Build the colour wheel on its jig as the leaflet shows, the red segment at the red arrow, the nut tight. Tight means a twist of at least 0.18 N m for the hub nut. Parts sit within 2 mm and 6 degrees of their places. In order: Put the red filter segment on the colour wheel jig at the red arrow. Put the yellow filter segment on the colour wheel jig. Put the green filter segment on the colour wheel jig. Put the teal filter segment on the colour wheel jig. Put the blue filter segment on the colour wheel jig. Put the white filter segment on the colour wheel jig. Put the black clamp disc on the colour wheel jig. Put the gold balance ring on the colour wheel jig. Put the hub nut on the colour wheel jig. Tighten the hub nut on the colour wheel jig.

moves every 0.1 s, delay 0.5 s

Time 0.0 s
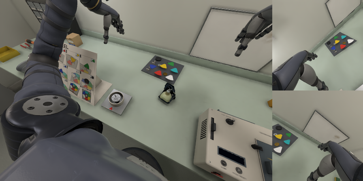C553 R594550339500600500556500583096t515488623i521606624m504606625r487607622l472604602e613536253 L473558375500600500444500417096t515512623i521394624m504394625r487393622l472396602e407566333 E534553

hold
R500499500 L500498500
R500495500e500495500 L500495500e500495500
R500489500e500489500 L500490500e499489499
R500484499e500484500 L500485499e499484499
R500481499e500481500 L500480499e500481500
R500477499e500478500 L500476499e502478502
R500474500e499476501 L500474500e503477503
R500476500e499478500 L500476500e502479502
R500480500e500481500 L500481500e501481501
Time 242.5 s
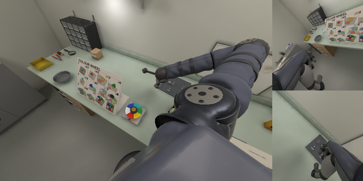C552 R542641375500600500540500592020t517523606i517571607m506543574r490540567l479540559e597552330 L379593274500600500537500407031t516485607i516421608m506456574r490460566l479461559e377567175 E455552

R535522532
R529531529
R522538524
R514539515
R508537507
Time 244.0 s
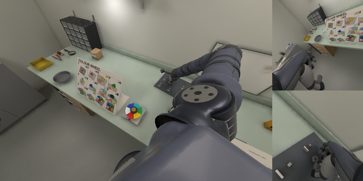C552 R577671407500600500540500592020t517523606i517571607m506543574r490540567l479540559e588561338 L379594274500600500537500407031t516485607i516421608m506456574r490460566l479461559e377567175 E455552

R499507500
R500507501
R500505500
R500503500
hold
hold
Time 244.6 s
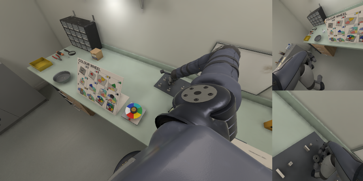C552 R577672407500600500540500592020t517523606i517571607m506543574r490540567l479540559e587561338 L379593274500600500537500407031t516485607i516421608m506456574r490460566l479461559e377567175 E455552

Rt500504500i500496500
Rt500505500i500495500
hold
Ri500495500
Ri500495500
Rt500501500
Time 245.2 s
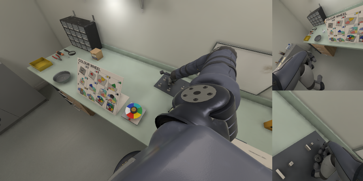C552 R577675407500600500540500592020t517523606i517571607m506543574r490540567l479540559e586563339 L379593274500600500537500407031t516485607i516421608m506456574r490460566l479461559e377567175 E455552

Rt500499499i500499499r500500499
Rt500502499i500498498m500500498r500500498l500500499
Rt501505498i501496497m500500497r500500497l500500497
Rm500500497r500500497
Rt501506498i501494498m500500497r500500497
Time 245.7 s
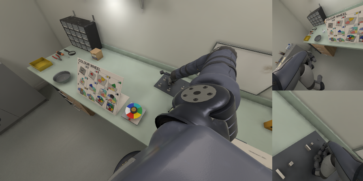C552 R577675407500600500540500592012t517527606i517566608m506543574r490540567l479540559e586563339 L379593274500600500537500407031t516485607i516421608m506456574r490460566l479461559e377567175 E455552

Ri501493498m500500497r500500497l501500498
Rt500503499i501495499m500500497r500500497l501501498
Rt499501499i500496499m500500497r500500497l500501498
Rm500500497l500500498
Rm500501498r500501498l500500499
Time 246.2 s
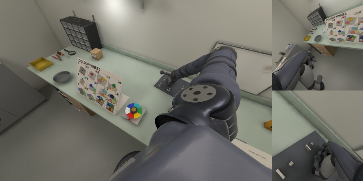C552 R577675407500600500540500592011t517528606i518564607m506543572r490540564l479540558e586563339 L379593274500600500537500407031t516485607i516421608m506456574r490460566l479461559e377567175 E455552

hold
hold
R501499500
R501498500
R500496500
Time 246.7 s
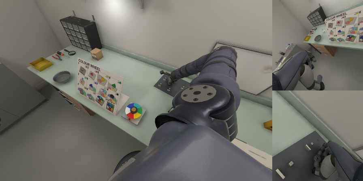C552 R577675407500600500540500592010t518528606i517565608m506544567r490540560l479540554e586563339 L379594274500600500537500407031t516485607i516421608m506456574r490460566l479461559e377567175 E455552

R499494500
R500492500
R500491500
R500490500
R500490500
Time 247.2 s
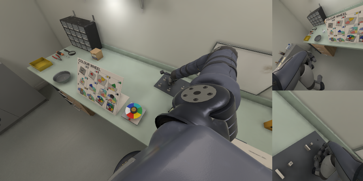C552 R577674407500600500540500592011t517528606i517565608m506544566r490541559l479540554e586563339 L379593274500600500537500407031t516485607i516421608m506456574r490460566l479461559e377567175 E455552

R500493500
R500496500
hold
hold
hold
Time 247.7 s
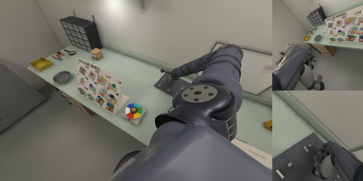C552 R577670407500600500540500592011t517528606i517565608m506544566r490541559l479540554e589560338 L379593274500600500537500407031t516485607i516421608m506456574r490460566l479461559e377567175 E455552

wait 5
Re501501499
Re501501499
Re501501499
Re500500500
Re500500500
Re500500500
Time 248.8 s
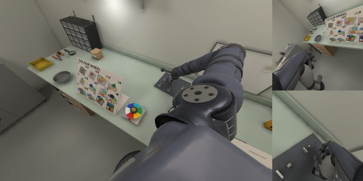C552 R577668407500600500540500592011t517528606i517565608m506544566r490541559l479540554e590559337 L379593274500600500537500407031t516485607i516421608m506456574r490460566l479461559e377567175 E455552

Re500500500
Re500500500
Re500500500
Re500500500
Re500500500
Re500500500
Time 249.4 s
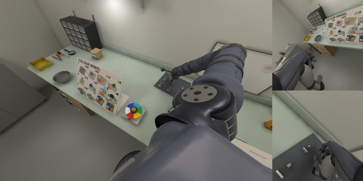C552 R577668407500600500540500592011t517528606i517565608m506544566r490541559l479540554e590559337 L379593274500600500537500407031t516485607i516421608m506456574r490460566l479461559e377567175 E455552

Re510513489
hold
Re513517486
Re516517482
Re518520479
R513497499e521524474
Re522527471
Re522531468
Re520535465
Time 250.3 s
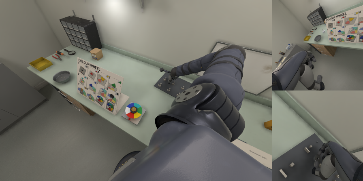C552 R575668407499600500539501592011t517528606i517565608m506544566r490541559l479540554e590561336 L379593274500600500537500407031t516485607i516421608m506456574r490460566l479461559e377567175 E455552

R515493501t500501500i501496498r500501500e514537468
Re505534475
R498499502t500502500i501495498e500527484
Rt499501499i500496499e499515491
hold
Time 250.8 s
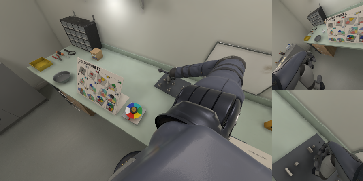C552 R572670407499600499538502593011t517528606i517564608m506544566r490541559l479540554e595570330 L379593274500600500537500407031t516485607i516421608m506456574r490460566l479461559e377567175 E455552

hold
hold
hold
Re499509495
Re496524487
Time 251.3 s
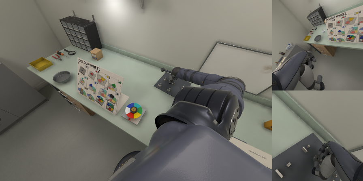C552 R577668407500600500540500592011t518528607i518564608m506544566r490542559l479540554e598585318 L379593274500600500537500407031t516485607i516421608m506456574r490460566l479461559e377567175 E455552

Re492533482
Re487535482
Re483535483
Re480535485
Re477533487
